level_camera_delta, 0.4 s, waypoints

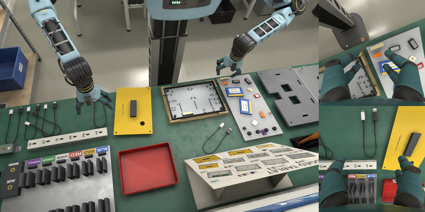R -234 690 404, 0 100 0, 98 0 20, 112, tips 19 -66 131, 19 66 131, -19 66 131, -19 -66 131. L 372 730 651, 3 98 20, 98 0 -17, 54, tips 19 35 131, 19 -35 131, -19 -35 131, -19 35 131. Base. Camera 1631, 4 86 51, 100 -5 0

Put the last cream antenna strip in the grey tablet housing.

R500500500t500500500m500500500r500500500 L517524539501456500499t500500500i500500500m500500500r500500500 B500500500
